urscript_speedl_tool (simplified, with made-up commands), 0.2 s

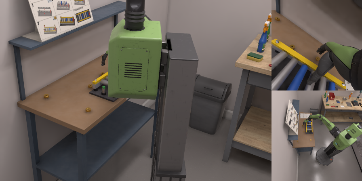R -99 866 1831, -1 100 -3, -88 0 47, 96, tips 15 -12 123, 23 106 124, 6 106 125, -10 40 67. Base. Camera 964, 2 49 87, 100 -5 0

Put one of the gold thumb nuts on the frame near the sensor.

speedl(in_tool([0.062, 0.069, -0.006, 0.07, -0.07, -0.09]), a=5)
rq_move(52)
set_thumb([0.000, 0.082, 0.010])
set_index([0.000, -0.081, 0.010])
set_middle([0.000, -0.061, 0.000])
set_ring([0.000, 0.000, 0.000])
set_base([0.000, 0.000, 0.00])
